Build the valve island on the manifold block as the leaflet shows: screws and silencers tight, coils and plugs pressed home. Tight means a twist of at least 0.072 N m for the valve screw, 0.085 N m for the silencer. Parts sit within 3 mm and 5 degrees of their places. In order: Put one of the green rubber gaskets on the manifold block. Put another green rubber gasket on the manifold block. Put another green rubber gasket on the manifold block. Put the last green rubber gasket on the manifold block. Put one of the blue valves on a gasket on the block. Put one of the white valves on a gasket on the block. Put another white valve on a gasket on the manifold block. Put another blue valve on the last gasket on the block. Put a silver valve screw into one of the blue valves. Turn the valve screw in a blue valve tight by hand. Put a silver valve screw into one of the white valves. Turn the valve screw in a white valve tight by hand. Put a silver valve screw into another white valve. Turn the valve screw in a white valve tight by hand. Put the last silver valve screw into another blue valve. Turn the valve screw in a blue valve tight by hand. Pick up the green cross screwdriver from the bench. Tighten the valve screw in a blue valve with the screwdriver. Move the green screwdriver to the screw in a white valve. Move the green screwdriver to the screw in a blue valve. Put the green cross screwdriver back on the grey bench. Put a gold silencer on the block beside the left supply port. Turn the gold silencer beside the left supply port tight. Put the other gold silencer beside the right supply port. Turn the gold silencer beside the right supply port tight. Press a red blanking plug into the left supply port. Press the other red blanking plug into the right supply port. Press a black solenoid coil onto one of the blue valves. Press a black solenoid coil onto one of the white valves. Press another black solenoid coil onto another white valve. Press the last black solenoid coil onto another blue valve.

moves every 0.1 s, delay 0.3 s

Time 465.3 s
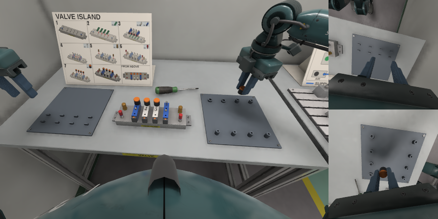C548 R567579344500600500527500404021e617528286 L399571327500600500400499507045e370527257 E500548

R450500497e470494522
R449500497
R449500498
R450501497
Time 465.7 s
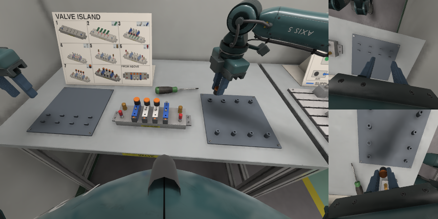C548 R545579342500600500527500404021e606527296 L399571327499600500400499507045e370527257 E500548

R451502497
R451503497
R456504498
R464506498
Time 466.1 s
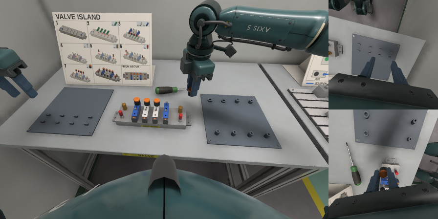C548 R523580341500600500527500404021e590525305 L399571327499600500400499507045e370527257 E500548

R479509499
R492511499
R499507500
hold
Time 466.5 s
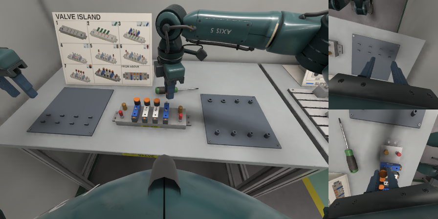C548 R505582340500600500527500404021e574526311 L399571327500600500400499507045e371527257 E500548

R500500500
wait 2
R500502500
R500505500
R500506500
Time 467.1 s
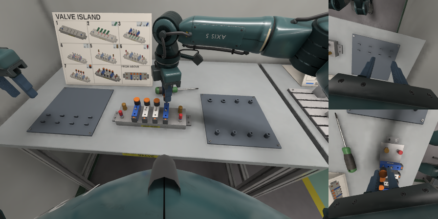C548 R504584340500600500527500404021e573527311 L399571327500600500400500507045e370527257 E500548

R500506500
R500505500
R500505500
R500506500
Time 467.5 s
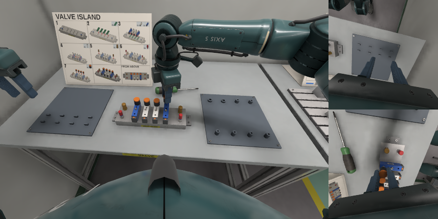C548 R504586340500600500527500404021e573528311 L399571327500600500400500507045e370527257 E500548

R500508500
R500506500
R500505500
R500505500
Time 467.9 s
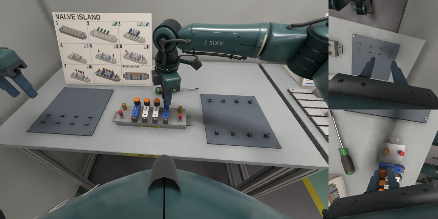C548 R504589340500600500527500404021e573529312 L399571327500600500400500507045e370527257 E500548

R500505500
R500506500
R500508500
R500511500
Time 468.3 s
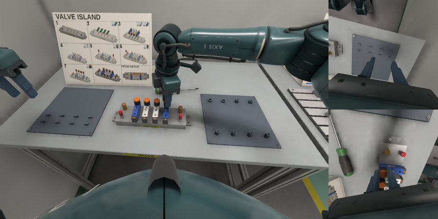C548 R504591340500600500527500404021e573530312 L399571327500600500400500507045e370527257 E500548

R500513500
hold
hold
R500506500
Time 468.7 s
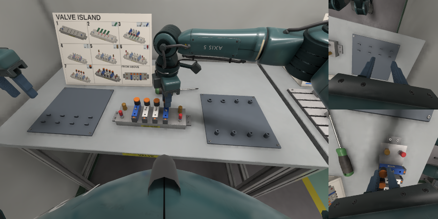C548 R504591341500600500527500404021e573531312 L399571327500600501400499507045e370527258 E500548

R500501500
R500499500
R500498501
hold
hold
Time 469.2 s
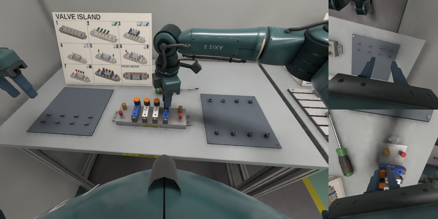C548 R505591340500600500527500404021e573530312 L399571327500600500400500507045e370527257 E500548

hold
R500500500
hold
hold
hold
R500500500500500500510
R500500500500500500507
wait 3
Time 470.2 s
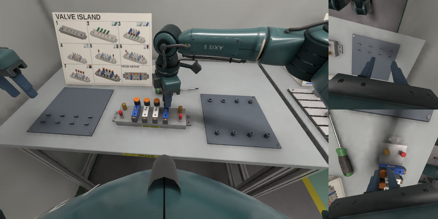C548 R505591340500600500527500404024e573530312 L399571327500600500400500507045e370527257 E500548

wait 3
R500496500500499500500
R500486500500496500500
R501477500500488500500
R502474500500473500500
R505475499500461500500
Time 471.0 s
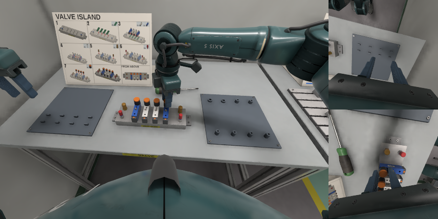C548 R505590340500600500528500404028e573530312 L399571327500600500400500507045e370527257 E500548

R508476497500457500500
R512479496500456500500
R515482495500455500500
R518485494500456501500
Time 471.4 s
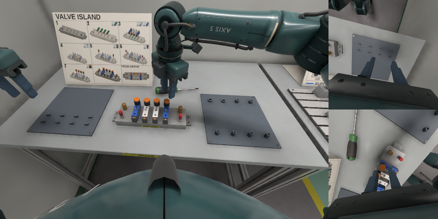C548 R506579340500600500567500426028e574526311 L399571327500600500400500507045e370527257 E500548

R522488492500456501500
R525491491500456500500
R529494490500456500500
R531496489500456500500
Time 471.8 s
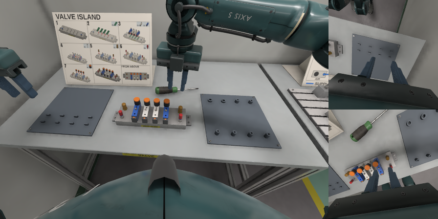C548 R513571337500600500599500484028e580524309 L399571327500600500400500507045e370527257 E500548

R533498489500456500500
R533499489500456500500
R533500488500456500500e530504482
R533500488500456500500e528503481
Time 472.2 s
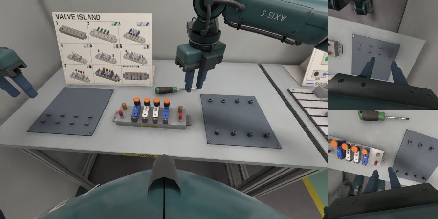C548 R526568333500600500587500549028e592525305 L399571327500600500400500507045e370527257 E500548

R533500489500455500500
R532500489500456500500
R533500489500456500500
R534500488499456500500
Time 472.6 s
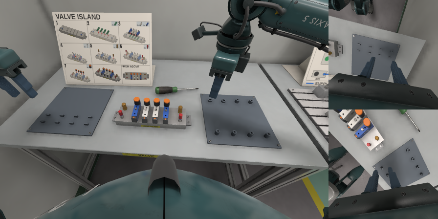C548 R541568327500600501538499592028e605527297 L399571327500600500400500507045e370527257 E500548

R536500487499459500500
R538501487500460500500
R540501486500458500500e524505466
R539502487500456500500e522502464
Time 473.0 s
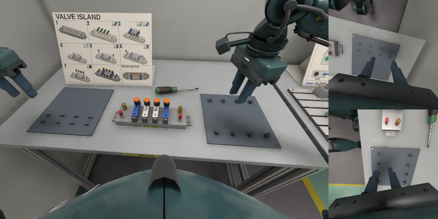C548 R555568322500600500474500596028e616531287 L399571327500600500400500507045e370527257 E500548

R532503489500456500500
R524505492500456500500
R516506495500456500500
R509506497500462500500
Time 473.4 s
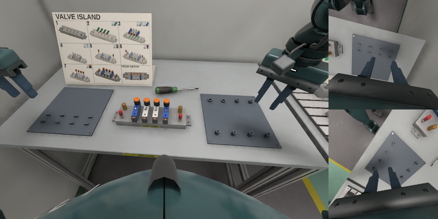C548 R572569316500600500421500562028e627533272 L399571327500600500400500507045e370527257 E500548

R504503499500479500500
hold
hold
hold
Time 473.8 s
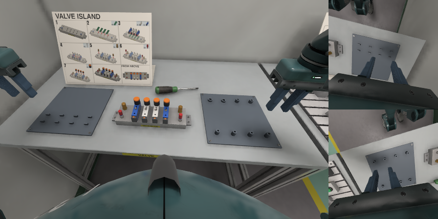C548 R578571314500600500400500508028e630535265 L399571327500600501400500507045e370527257 E500548

hold
hold
hold
hold
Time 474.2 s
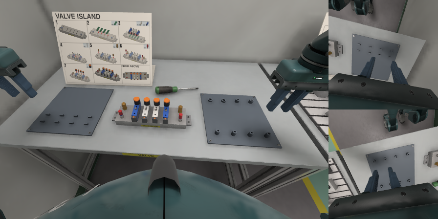C548 R578571314500600500400500506028e631535265 L399571327500600500400500507045e370527257 E500548

hold
hold
hold
hold
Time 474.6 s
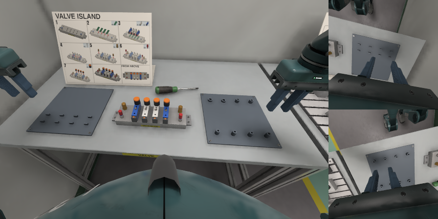C548 R578571314500600500400500507028e631535265 L399571327500600500400500507045e370527257 E500548

done
